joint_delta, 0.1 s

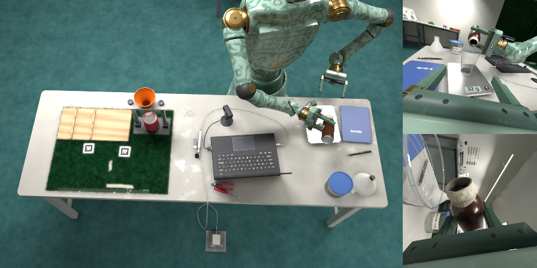R joints 75 3 -117 76 -40 -64 45, 556 150 169, 71 69 11, -29 15 94, 53. L joints 7 72 -73 120 -82 -64 -26, 337 248 100, 89 -44 -9, -44 -90 0, 104. Torso joints 276. Base. Camera 1234 -589 1801, -42 7 -91, 17 99 0

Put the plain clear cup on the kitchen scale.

R503495491501484475452490 L500500500500500500499500 B500500500
